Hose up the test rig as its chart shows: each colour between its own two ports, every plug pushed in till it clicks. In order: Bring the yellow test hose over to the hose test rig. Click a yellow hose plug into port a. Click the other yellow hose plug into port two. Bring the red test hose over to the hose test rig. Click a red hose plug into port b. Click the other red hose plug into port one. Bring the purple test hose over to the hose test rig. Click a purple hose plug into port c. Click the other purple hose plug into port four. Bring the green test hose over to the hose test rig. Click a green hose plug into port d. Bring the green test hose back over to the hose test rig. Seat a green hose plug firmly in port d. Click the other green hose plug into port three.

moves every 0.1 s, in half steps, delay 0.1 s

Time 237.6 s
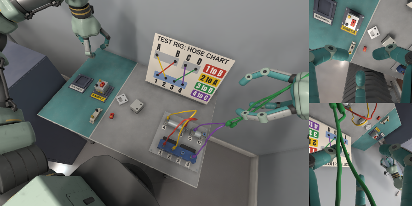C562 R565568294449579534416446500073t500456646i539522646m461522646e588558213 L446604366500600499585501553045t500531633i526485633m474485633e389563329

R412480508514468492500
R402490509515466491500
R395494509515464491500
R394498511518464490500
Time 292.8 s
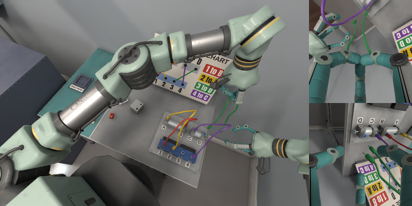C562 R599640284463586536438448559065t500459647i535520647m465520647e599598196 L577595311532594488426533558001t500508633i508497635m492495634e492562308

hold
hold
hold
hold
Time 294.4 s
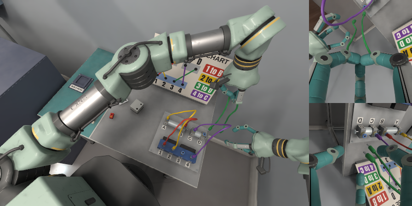C562 R599640284463586536438448559065t500459647i535520647m465520647e599598196 L577595311532594488426533558001t500508633i508497635m492495634e492562308

hold
hold
hold
hold
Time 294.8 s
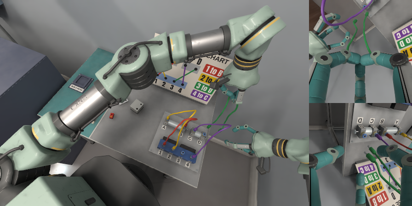C562 R599640284463586536438448559065t500459647i535520647m465520647e599598196 L577595311532594488426533558001t500508633i508497635m492495634e492562308

hold
hold
hold
hold
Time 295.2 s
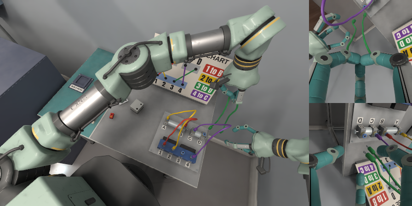C562 R599640284463586536438448559065t500459647i535520647m465520647e599598196 L577595311532594488426533558001t500508633i508497635m492495634e492562308

hold
hold
hold
hold
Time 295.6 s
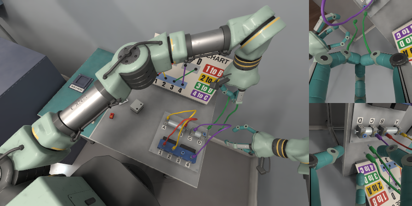C562 R599640284463586536438448559065t500459647i535520647m465520647e599598196 L577595311532594488426533558001t500508633i508497635m492495634e492562308

hold
hold
hold
hold
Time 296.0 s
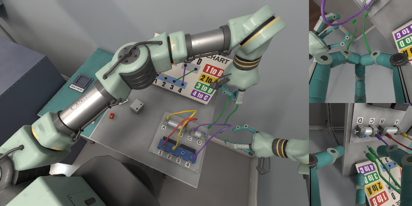C562 R599640284463586536438448559065t500459647i535520647m465520647e599598196 L577595311532594488426533558001t500508633i508497635m492495634e492562308

hold
hold
hold
hold
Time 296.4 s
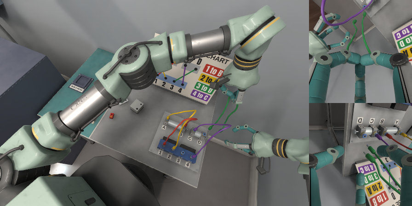C562 R599640284463586536438448559065t500459647i535520647m465520647e599598196 L577595311532594488426533558001t500508633i508497635m492495634e492562308

hold
hold
hold
hold
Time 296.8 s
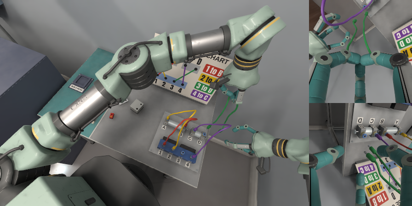C562 R599640284463586536438448559065t500459647i535520647m465520647e599598196 L577595311532594488426533558001t500508633i508497635m492495634e492562308

hold
hold
hold
hold
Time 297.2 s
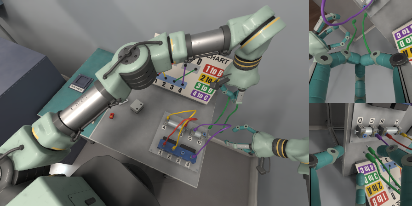C562 R599640284463586536438448559065t500459647i535520647m465520647e599598196 L577595311532594488426533558001t500508633i508497635m492495634e492562308

hold
hold
hold
hold
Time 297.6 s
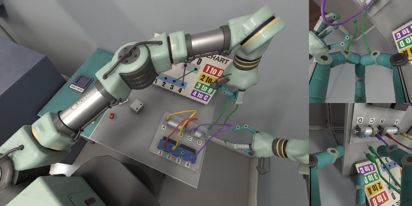C562 R599640284463586536438448559065t500459647i535520647m465520647e599598196 L577595311532594488426533558001t500508633i508497635m492495634e492562308

hold
hold
hold
hold
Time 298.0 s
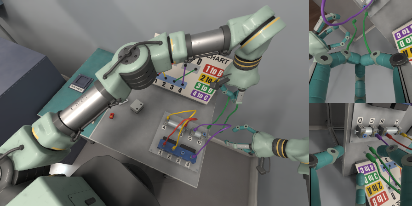C562 R599640284463586536438448559065t500459647i535520647m465520647e599598196 L577595311532594488426533558001t500508633i508497635m492495634e492562308

hold
hold
hold
hold
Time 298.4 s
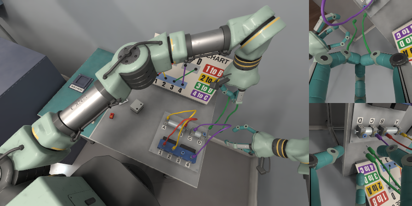C562 R599640284463586536438448559065t500459647i535520647m465520647e599598196 L577595311532594488426533558001t500508633i508497635m492495634e492562308

hold
hold
hold
hold
